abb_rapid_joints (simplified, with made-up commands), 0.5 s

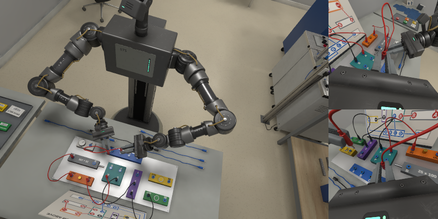R joints 63 29 -98 116 -1 -56 -100, 540 -9 937, 70 50 -51, 58 -81 -1, 12. L joints 87 45 -114 113 -5 -2 -101, 541 80 1008, 31 -83 -47, -94 -35 1, 12. Torso joints 779. Base. Camera 885 224 1986, -56 0 -83, -24 96 16
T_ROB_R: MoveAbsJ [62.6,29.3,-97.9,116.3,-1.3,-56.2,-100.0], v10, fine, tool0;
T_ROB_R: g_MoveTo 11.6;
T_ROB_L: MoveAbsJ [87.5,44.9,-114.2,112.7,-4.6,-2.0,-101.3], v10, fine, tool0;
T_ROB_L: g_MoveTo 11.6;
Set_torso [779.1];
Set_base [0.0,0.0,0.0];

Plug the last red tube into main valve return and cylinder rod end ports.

T_ROB_R: MoveAbsJ [61.7,30.9,-96.5,110.5,1.1,-60.9,-96.3], v200, fine, tool0;
T_ROB_R: g_MoveTo 0.0;
T_ROB_L: MoveAbsJ [75.4,33.7,-111.8,103.5,2.9,-22.6,-99.2], v300, fine, tool0;
T_ROB_L: g_MoveTo 0.0;
Set_torso [780.8];
